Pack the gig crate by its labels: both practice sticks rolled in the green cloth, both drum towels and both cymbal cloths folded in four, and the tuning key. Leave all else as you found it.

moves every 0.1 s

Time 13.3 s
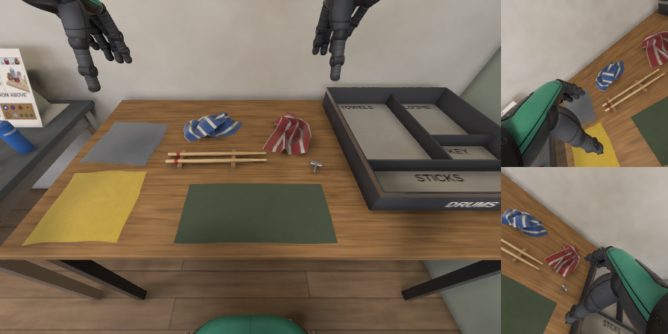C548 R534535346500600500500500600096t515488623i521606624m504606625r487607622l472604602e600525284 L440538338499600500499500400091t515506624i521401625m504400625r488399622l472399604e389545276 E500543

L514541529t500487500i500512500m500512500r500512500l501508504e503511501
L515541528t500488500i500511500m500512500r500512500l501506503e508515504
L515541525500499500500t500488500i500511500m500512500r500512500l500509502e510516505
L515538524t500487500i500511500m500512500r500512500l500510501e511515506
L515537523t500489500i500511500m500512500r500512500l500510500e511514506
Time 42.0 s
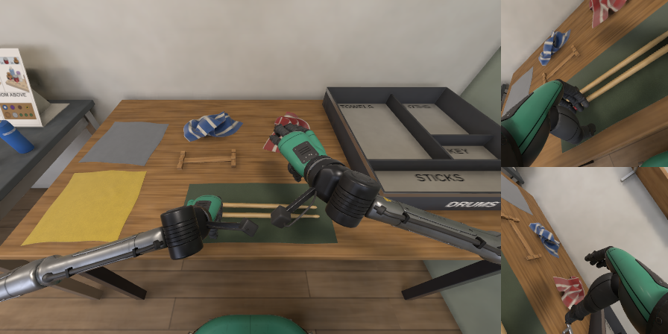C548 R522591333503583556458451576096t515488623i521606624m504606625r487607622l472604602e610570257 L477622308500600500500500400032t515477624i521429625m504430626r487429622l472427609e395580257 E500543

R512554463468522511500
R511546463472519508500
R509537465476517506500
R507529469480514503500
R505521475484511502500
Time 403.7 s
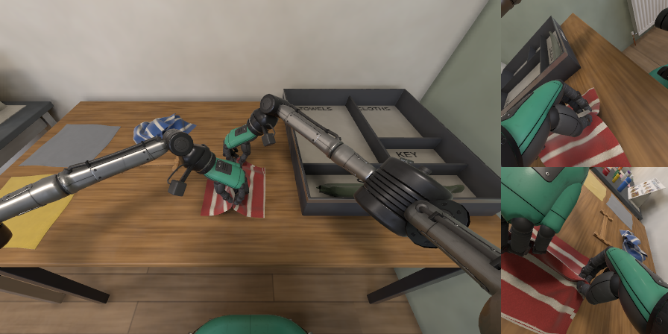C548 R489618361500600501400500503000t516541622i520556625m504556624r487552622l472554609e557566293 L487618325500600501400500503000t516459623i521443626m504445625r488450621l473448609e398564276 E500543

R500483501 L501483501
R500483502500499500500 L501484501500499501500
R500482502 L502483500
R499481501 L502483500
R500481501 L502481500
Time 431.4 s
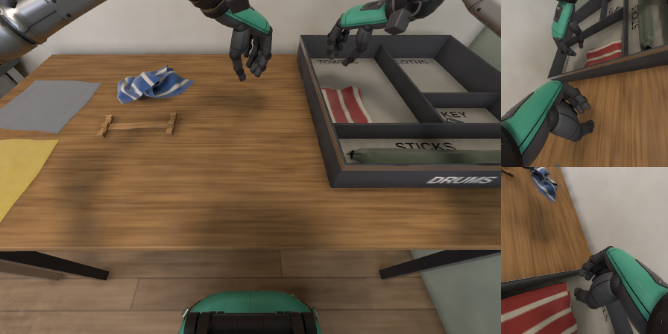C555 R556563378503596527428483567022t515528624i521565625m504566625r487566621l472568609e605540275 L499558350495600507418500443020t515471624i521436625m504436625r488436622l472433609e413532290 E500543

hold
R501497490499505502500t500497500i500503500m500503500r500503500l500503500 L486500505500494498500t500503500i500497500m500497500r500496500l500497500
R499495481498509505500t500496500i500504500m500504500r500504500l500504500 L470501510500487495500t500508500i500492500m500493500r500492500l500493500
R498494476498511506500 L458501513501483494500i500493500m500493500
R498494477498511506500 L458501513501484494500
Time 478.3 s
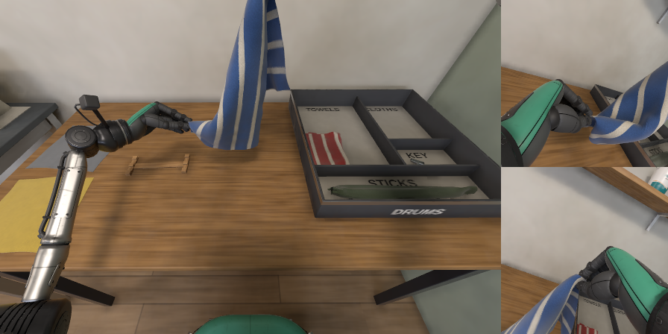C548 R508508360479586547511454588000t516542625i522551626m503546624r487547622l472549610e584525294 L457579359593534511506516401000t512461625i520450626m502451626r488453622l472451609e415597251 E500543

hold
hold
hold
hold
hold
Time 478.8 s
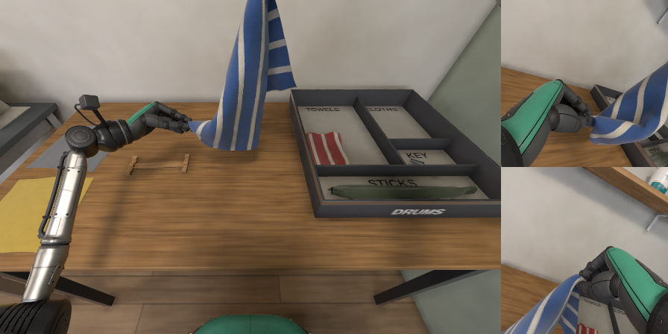C548 R508508360479586547511454588000t516542625i522551626m503546624r487547622l472549610e584525294 L457579359593534511506516401000t512461625i520450626m502451626r488453622l472451609e415597251 E500543

hold
hold
hold
hold
hold
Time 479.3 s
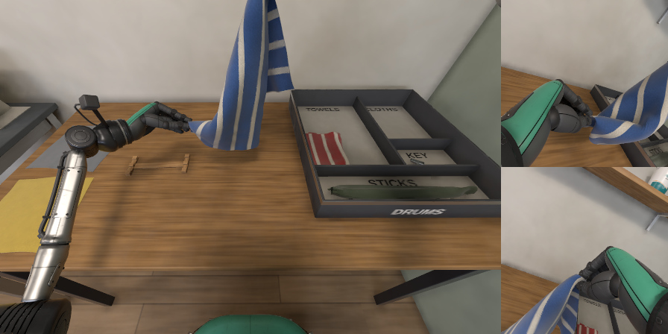C548 R508508360479586547511454588000t516542625i522551626m503546624r487547622l472549610e584525294 L457579359593534511506516401000t512461625i520450626m502451626r488453622l472451609e415597251 E500543

hold
hold
hold
hold
hold
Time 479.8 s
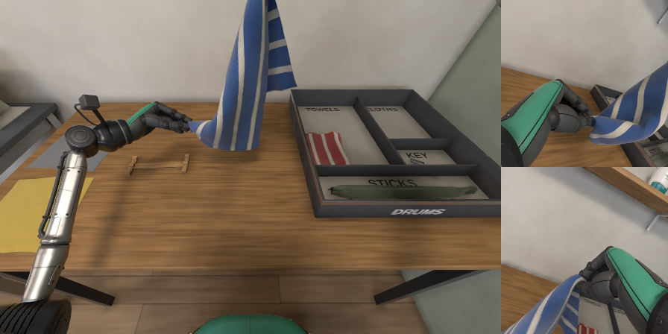C548 R508508360479586547511454588000t516542625i522551626m503546624r487547622l472549610e584525294 L457579359593534511506516401000t512461625i520450626m502451626r488453622l472451609e415597251 E500543

hold
hold
hold
hold
hold
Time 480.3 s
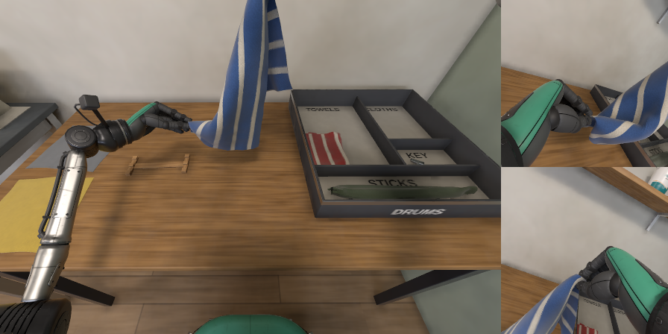C548 R508508360479586547511454588000t516542625i522551626m503546624r487547622l472549610e584525294 L457579359593534511506516401000t512461625i520450626m502451626r488453622l472451609e415597251 E500543

hold
hold
hold
hold
hold
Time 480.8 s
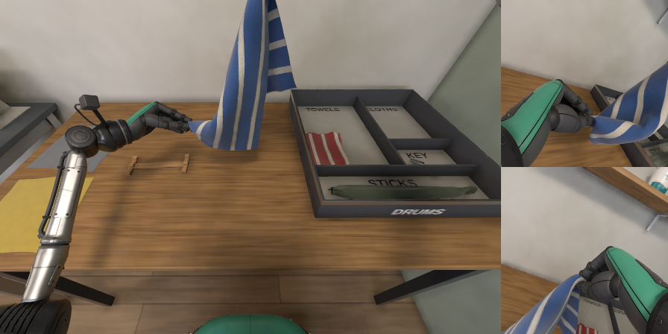C548 R508508360479586547511454588000t516542625i522551626m503546624r487547622l472549610e584525294 L457579359593534511506516401000t512461625i520450626m502451626r488453622l472451609e415597251 E500543

hold
hold
hold
hold
hold
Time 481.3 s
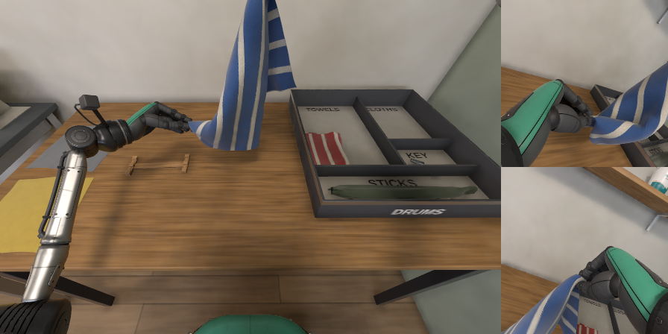C548 R508508360479586547511454588000t516542625i522551626m503546624r487547622l472549610e584525294 L457579359593534511506516401000t512461625i520450626m502451626r488453622l472451609e415597251 E500543

hold
hold
hold
hold
hold
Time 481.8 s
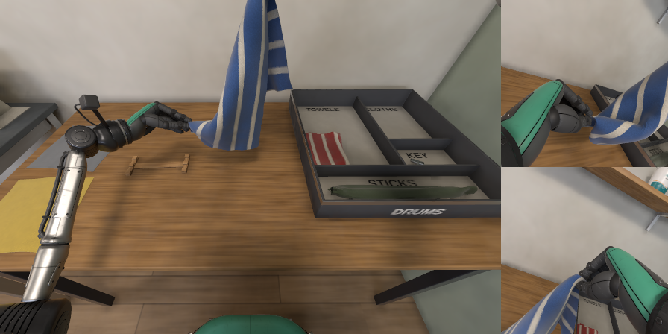C548 R508508360479586547511454588000t516542625i522551626m503546624r487547622l472549610e584525294 L457579359593534511506516401000t512461625i520450626m502451626r488453622l472451609e415597251 E500543

Re505488496
Re512475490
R500499500e515469486 Le500500500
Re513469485
Re511469484
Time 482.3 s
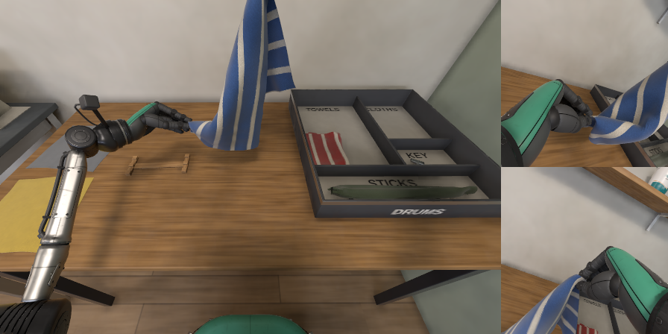C548 R508508360479586547511454588000t516542625i522551626m503546624r487547622l472549610e588515289 L457579360593534511506516401000t512461625i520450626m502451626r488453622l472451609e415597251 E500543

R501499500e509468482
Re506468481
Re504470481
Re501469481
Re501476485 L499499500t505477491i500510496m502505497r499498500l499498501
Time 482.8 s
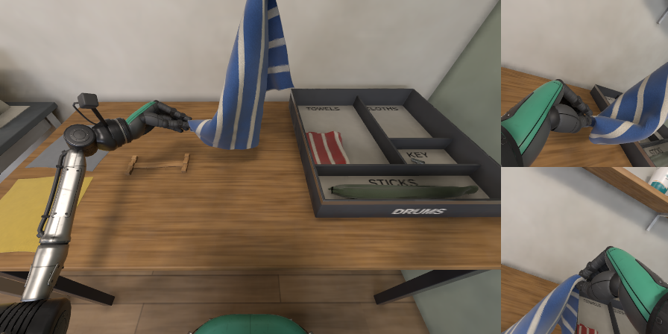C548 R508507360479586547511454588000t516542625i522551626m503546624r487547622l472549610e591499280 L457579359593534511506516401000t512461625i520450626m502451626r488453622l472451609e415597251 E500543

R500500498500499500500 L497499500t504493496i501497500m501493499r499492500l498492501
R499500498500497500500 L496498501t503511499i500483500m501480501r499482501l499481501
R499501498499496500500 L495499501t502517499i500478500m501480500r500481500l500480500
R500500498499495500500 L495498501499501499500t501519500i499481498m501484499r501488499l501487499
R500499497500495500500 L495498500t500510500i500490499m500493499r501490499l501493499
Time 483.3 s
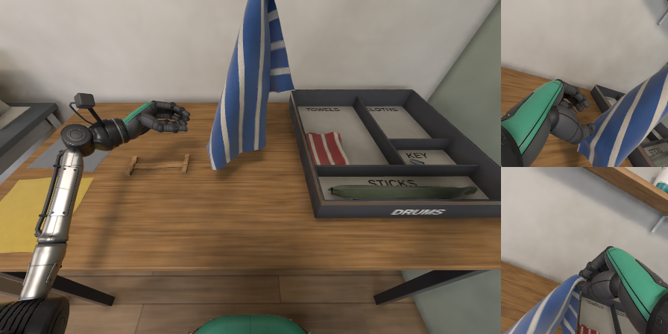C548 R508508359477586545507455589000t516542625i522551626m503546624r487547622l472549610e593497278 L455579360593534510505515401031t515476624i521431625m504430626r487433621l471430610e414596252 E500543

R500499496500494500500 L496498500t500503500i500497500l501496499
R500499496500493500500 L496498500500501499500
R500500497500492500500 L496498500499501499500
R500500497500491500500 L496498500499501499500
R499500497500490500500e509505495 L496498501499501499500
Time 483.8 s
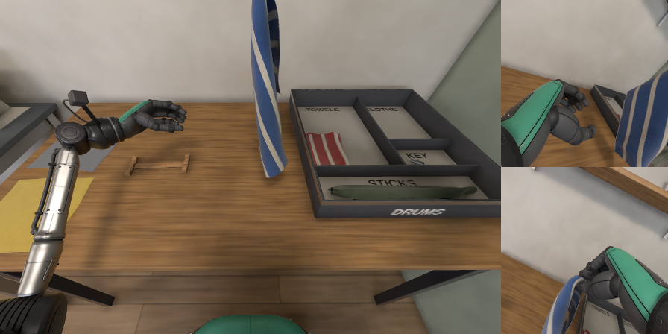C548 R508508357471586542494455589000t516542625i522551626m503546624r487547622l472549610e596500277 L453578360594532508504514401037t515479624i521427625m504427625r488427621l472426609e413596253 E500543

R500499496500488501500e510505495 L495497501499502499500
R499500495500487501500 L494497500499502498500
R500499495500485500500 L494497500499502498500
R500501494500484500500 L495499500498502498500
R500499494500482500500 L495498501498503498500
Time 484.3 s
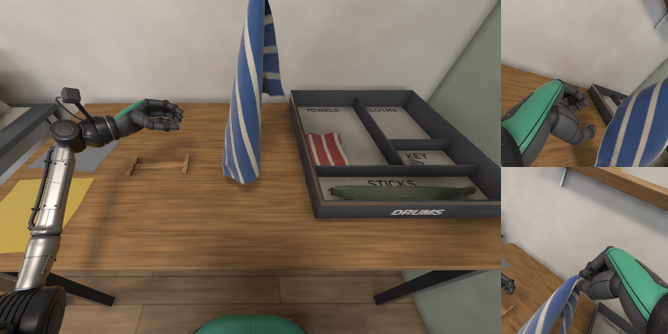C548 R507508355462586534475455586000t516542624i522551626m503546624r487547622l472549610e601504275 L450577360595530505501512401037t515479624i521427625m504427625r488427621l472426609e413595255 E500543

R499500494500481501500 L495498501498503497500
R499500495501481501500 L495497501498503497500
R498501494501481501500 L495497501498503497500
R499500494500480500500 L496497500498503497500
R498500494500480500500 L497498500498503497500
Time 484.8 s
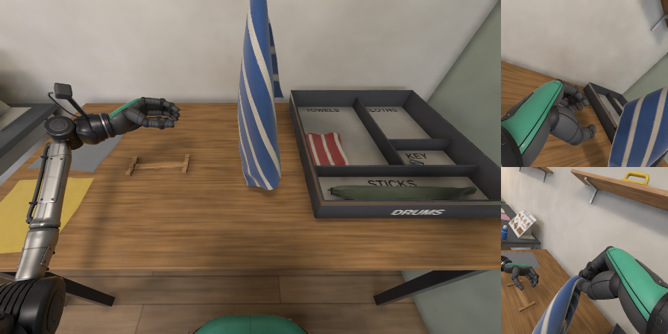C548 R506508351452585519446454571000t515542624i522551626m503546625r487547622l472549610e603512277 L448576360597525498496508400037t515479624i521427625m504427625r488427621l472426609e412593258 E500543

R499500494500480500500 L497498501498503497500
R499501494500480501500 L497498501498504498500
R498500494500481501500e493510509 L498498501498504498500
R498500494500482501500 L499498501498504497500
R498499494501482500500 L500499502498503497500
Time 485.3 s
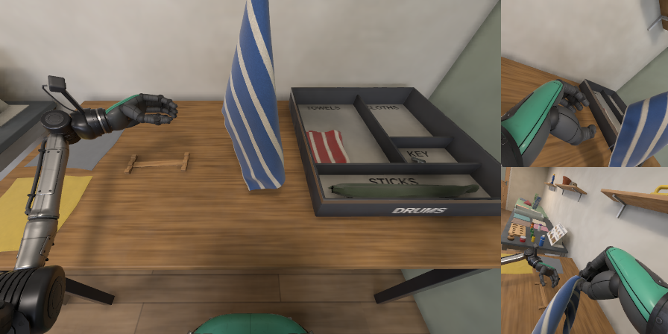C548 R505507347447585502427453550000t515542624i522550626m503546625r487547622l472549610e600516281 L447573360598520491490505401037t515479624i521427625m504427625r488427621l472426609e411590261 E500543

R497498494500482500500 L500496502499503497500
R498500494500482500500 L500498501499503497500
R498501494500483501500 L500498501499504497500
R498501494500483501500 L500498501498504498500
R497500494500482500500 L500498501498504498500e501491507
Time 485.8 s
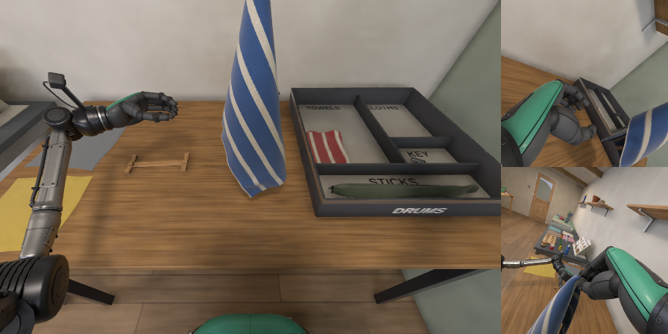C548 R504507344448584487416452525000t514542624i522550626m503547625r487547622l472549610e593520287 L447572361598515484484503401037t515479624i521427625m504427625r488427621l472426609e412589264 E500543

R497500495500482500500 L500499501498504497500
R497499494500482500500 L500499501499505497500
R498502494500482500500 L500500500498505497500
R498500495500482500500e475495510 L500499501498505497500
R497501495500483500500e475492509 L500499501498505497500
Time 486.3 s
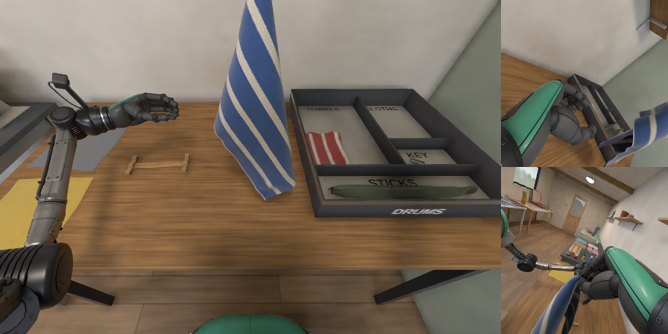C548 R503508341454584472412452498000t514543624i522550626m503547625r487547622l472549610e582519293 L447572361597509476476501403037t515479624i521427625m504427625r488427621l472426609e413586268 E500543

R497500494500483500500e473492508 L500499501499505497500
R496498493501482500500 L500497502499505497500
R497500493501482500500 L501499501499505497500
R497502493500482500500 L500500501498505497500
R497500494500483500500 L500499502499505497500
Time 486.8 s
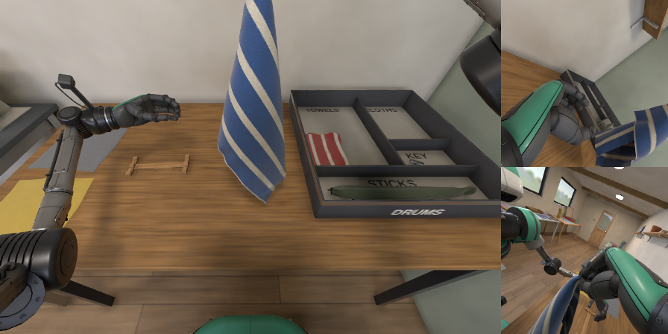C548 R502509337464584460417451472000t514543624i522550626m503547625r487547622l472549610e567517297 L447572362594503467467500405037t515479624i521427625m504427625r488427621l472426609e414583274 E500543

R496500494500484500500 L500499502499505498500
R496501493500486500500e468482497 L500499501499504498500
R498500494500491500500e480482495 L500499500499503498500
Re492489496
hold
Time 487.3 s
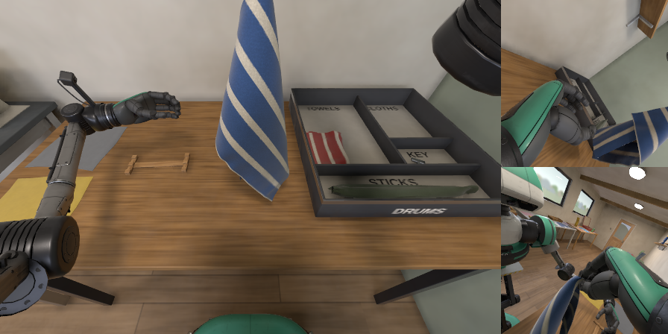C548 R501508335471584455423451459000t514543624i522550626m503547625r487547622l472549610e555509296 L447571362593500462462500407037t515479624i521427625m504427625r488427621l472426609e415580277 E500543

hold
hold
hold
hold
hold
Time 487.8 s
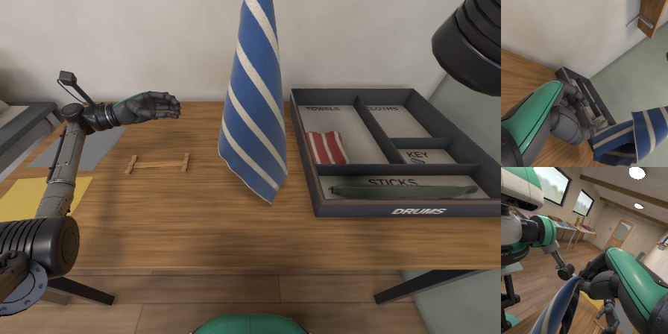C548 R501508335471584455423451459000t514543624i522550626m503547625r487547622l472549610e554509296 L447571362593500462462500407037t515479624i521427625m504427625r488427621l472426609e415580277 E500543

hold
hold
hold
hold
hold
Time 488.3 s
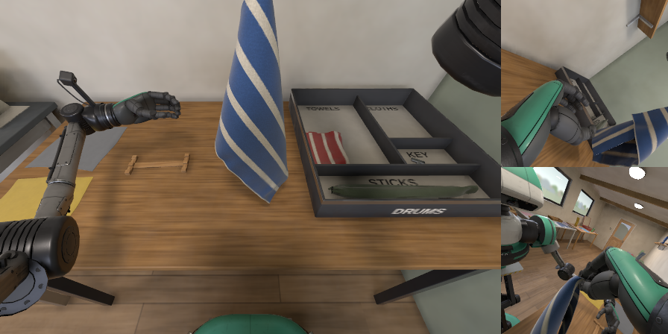C548 R501508335471584455423451459000t514543624i522550626m503547625r487547622l472549610e554509296 L447571362593500462462500407037t515479624i521427625m504427625r488427621l472426609e415580277 E500543

hold
hold
hold
hold
hold
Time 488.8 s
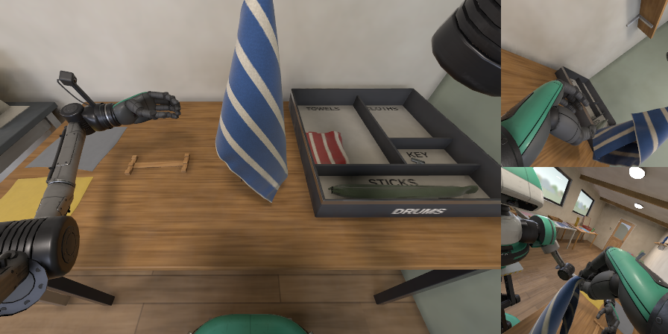C548 R501508335471584455423451459000t514543624i522550626m503547625r487547622l472549610e554509296 L447571362593500462462500407037t515479624i521427625m504427625r488427621l472426609e415580277 E500543

hold
hold
hold
hold
hold
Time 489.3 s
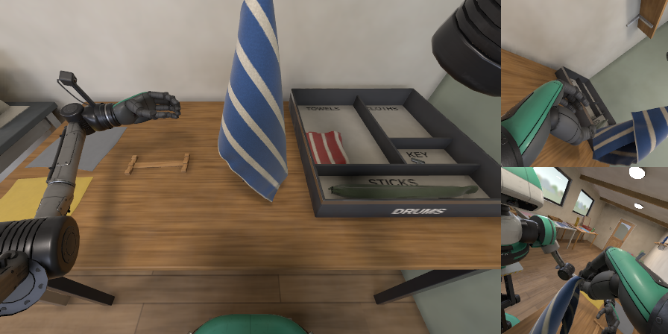C548 R501508335471584455423451459000t514543624i522550626m503547625r487547622l472549610e554509296 L447571362593500462462500407037t515479624i521427625m504427625r488427621l472426609e415580277 E500543

hold
hold
hold
hold
hold
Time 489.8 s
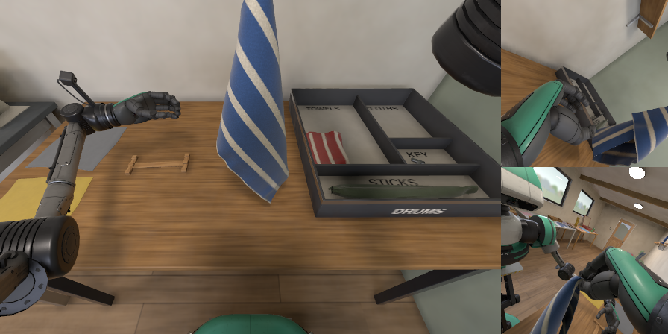C548 R501508335471584455423451459000t514543624i522550626m503547625r487547622l472549610e554509296 L447571362593500462462500407037t515479624i521427625m504427625r488427621l472426609e415580277 E500543

hold
hold
hold
hold
hold
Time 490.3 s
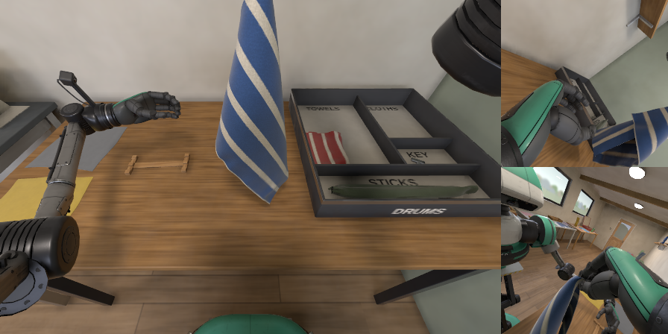C548 R501508335471584455423451459000t514543624i522550626m503547625r487547622l472549610e554509296 L447571362593500462462500407037t515479624i521427625m504427625r488427621l472426609e415580277 E500543

hold
hold
hold
hold
hold
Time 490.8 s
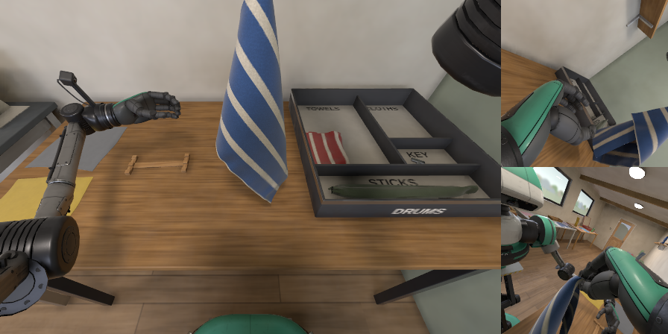C548 R501508335471584455423451459000t514543624i522550626m503547625r487547622l472549610e554509296 L447571362593500462462500407037t515479624i521427625m504427625r488427621l472426609e415580277 E500543

hold
hold
hold
hold
hold
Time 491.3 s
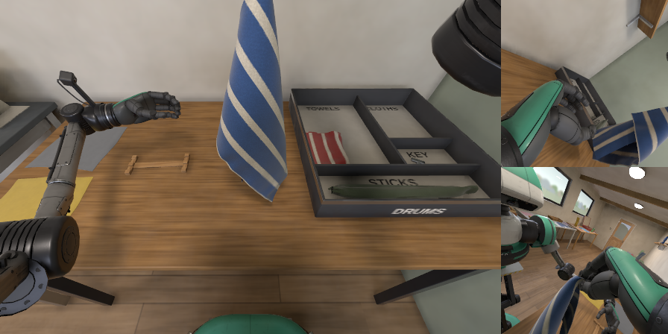C548 R501508335471584455423451459000t514543624i522550626m503547625r487547622l472549610e554509296 L447571362593500462462500407037t515479624i521427625m504427625r488427621l472426609e415580277 E500543

hold
hold
hold
hold
hold
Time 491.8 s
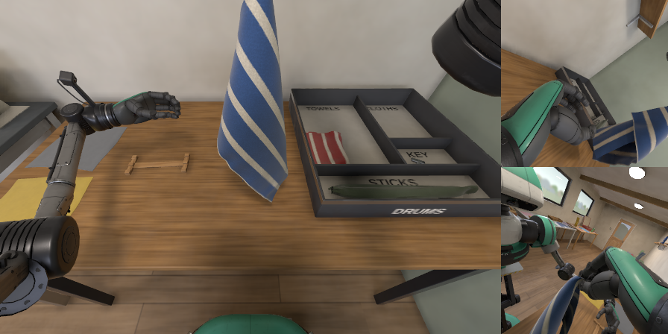C548 R501508335471584455423451459000t514543624i522550626m503547625r487547622l472549610e554509296 L447571362593500462462500407037t515479624i521427625m504427625r488427621l472426609e415580277 E500543

hold
hold
hold
hold
hold
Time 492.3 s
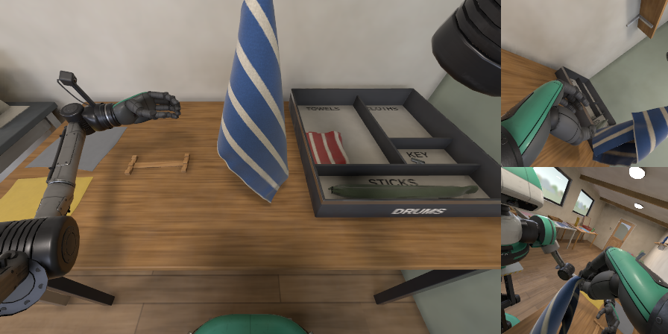C548 R501508335471584455423451459000t514543624i522550626m503547625r487547622l472549610e554509296 L447571362593500462462500407037t515479624i521427625m504427625r488427621l472426609e415580277 E500543

hold
hold
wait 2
R501499500504501503500
R502499500509503505500e529504500
R504499499512503506500e534508500
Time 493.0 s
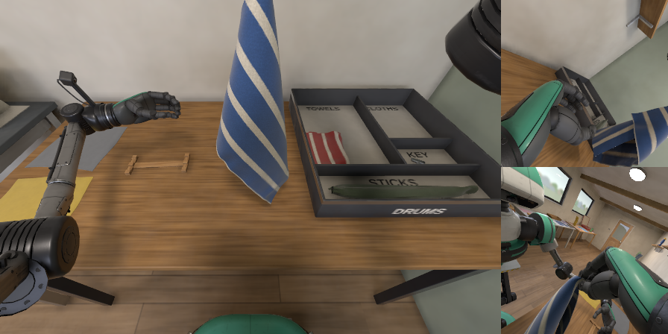C548 R501508335468586460424451457000t514543624i522550626m503547625r487547622l472549610e560510296 L447571362593500462462500407037t515479624i521427625m504427625r488427621l472426609e415580277 E500543

R504499498513503507500e532510499
R502498498513503507500e528510498
R502501498512502506500e522513500
R501497498512501506500e518511499
R502500497512501505500e516512499 Le500501500
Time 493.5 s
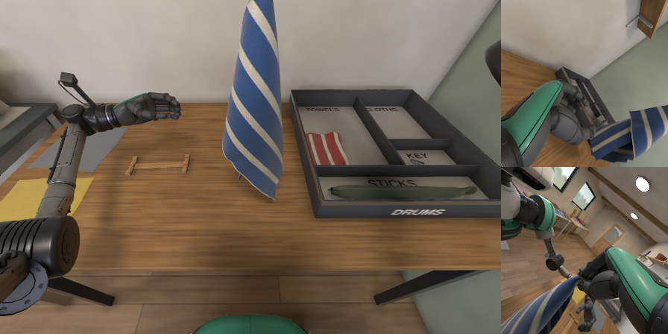C548 R502509335457588481427453450000t514543624i522550626m503547625r487547622l472549610e572516296 L447572362593500462462500407037t515479624i521427625m504427625r488427621l472426609e415579277 E500543

R502500497513501505500
R502498498513500505500
R502500498513500505500
R502500498513499505500
R502500498513497505500
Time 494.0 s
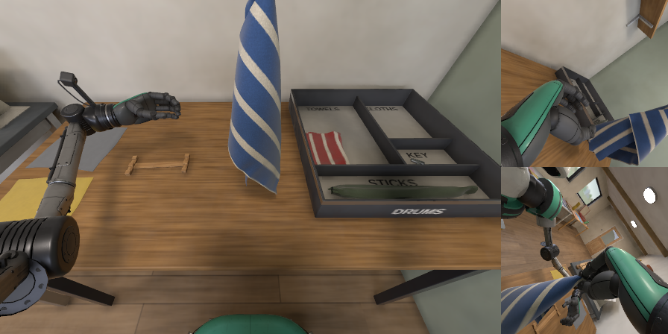C548 R502509335450586501430460440000t514543624i522550626m503547625r487547622l472549610e580519294 L447571362593500462462500407037t515479624i521427625m504427625r488427621l472426609e415580277 E500543

R502500499513496505500
R502500499513495505500
R502500500514494505500
R502500500514493505500
R502500500513492505500
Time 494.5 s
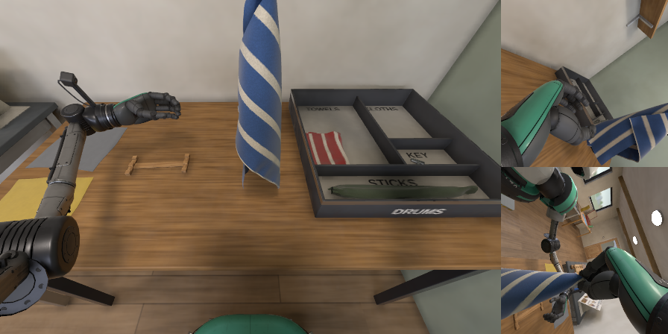C548 R503508336442580516440470426000t514543624i523550626m503547625r487547622l472549610e583522293 L447571362593500462462500407037t515479624i521427625m504427625r488427621l472426609e415580277 E500543

R502501500513492506500e504504499
R502501500513491507500e504505499
R503502500512491507500e504506499
R502502500511491507500
R501501500511492508500
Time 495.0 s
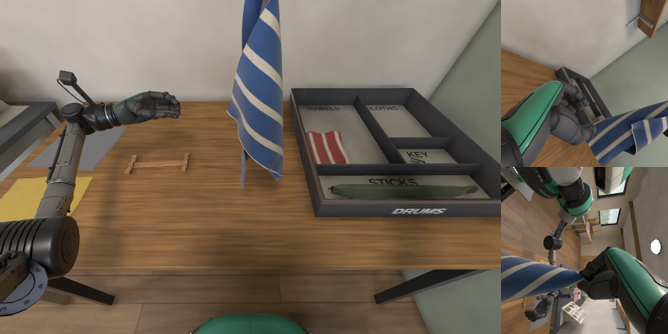C548 R503508336430568522455482413000t514544624i523550626m503547625r487547622l472549610e584524293 L447571362593500462462500407037t515479624i521427625m504427625r488427621l472426609e415580277 E500543

R501501500510492509500
R502501501509492509500
R501501501509492509500
R501501501508491509500
R501501501507491510500
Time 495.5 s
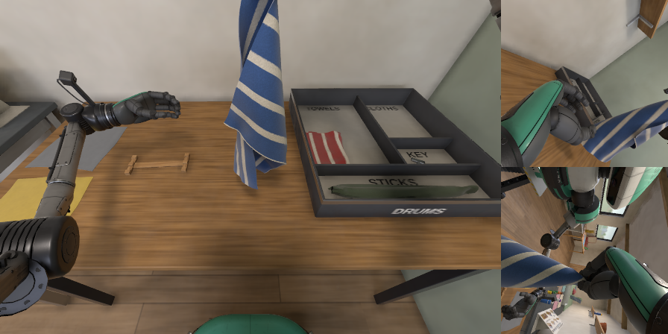C548 R503508336418552521470491405000t514544624i523550626m503547625r487547622l472549610e584530294 L447571362593500462462500407037t515479624i521427625m504427625r488427621l472426609e415580277 E500543

R501501502507490510500
R500501502506490510500
R500501502505489511500
R500502502504489511500
R501503503504489511500
